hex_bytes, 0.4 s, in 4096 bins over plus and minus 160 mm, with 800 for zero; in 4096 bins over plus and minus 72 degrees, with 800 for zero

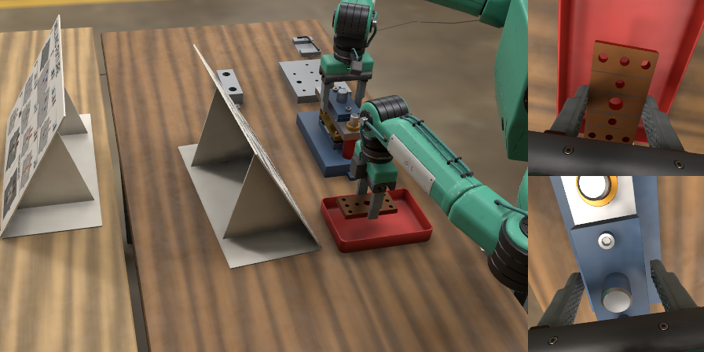R 223 840 1387, 0 100 0, -97 0 -25, 72. L 256 893 1093, -1 100 0, 25 0 -97, 56. Camera 958, 3 61 79, 100 -5 0

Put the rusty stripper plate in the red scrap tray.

80980343980080080058A8BD8049F980080080095B
